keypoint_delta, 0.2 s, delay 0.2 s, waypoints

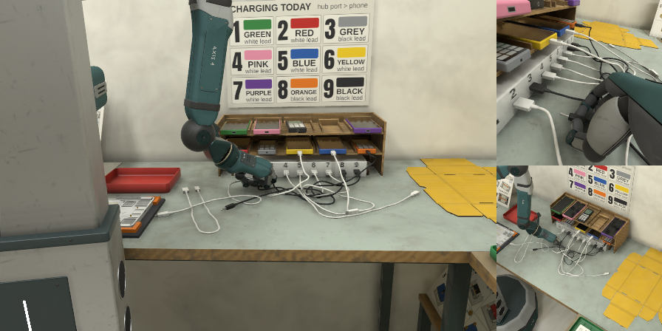R 18 355 988, 9 84 54, 99 0 -16, 0, tips 18 36 106, 19 55 109, 7 45 63. Base. Camera 1178, -1 29 96, 100 3 0

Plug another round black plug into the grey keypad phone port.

R507476505495500500504500499t502514491i503486490m500500499 B500500500
